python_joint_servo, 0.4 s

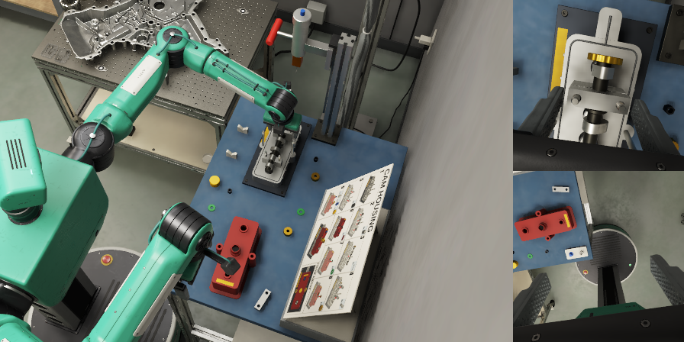R joints 126 15 -79 77 -57 115 -107, 501 -18 524, 0 0 -100, 0 -100 0, 110. L joints 77 85 -82 98 76 -88 103, 491 630 92, 0 21 -98, 100 0 0, 75. Torso joints 626. Base. Camera 747 -351 1672, -16 45 -88, 94 34 1
right.servo_j([2.201, 0.259, -1.383, 1.349, -1.003, 2.000, -1.864])
right.gripper.move(0.110)
left.servo_j([1.345, 1.484, -1.423, 1.708, 1.335, -1.544, 1.806])
left.gripper.move(0.075)
torso.move(0.626)
base.move(0.000, 0.000, 0.000)

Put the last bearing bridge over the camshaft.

right.servo_j([2.201, 0.260, -1.383, 1.350, -1.002, 2.000, -1.864])
left.servo_j([1.393, 1.476, -1.366, 1.730, 1.361, -1.645, 1.770])
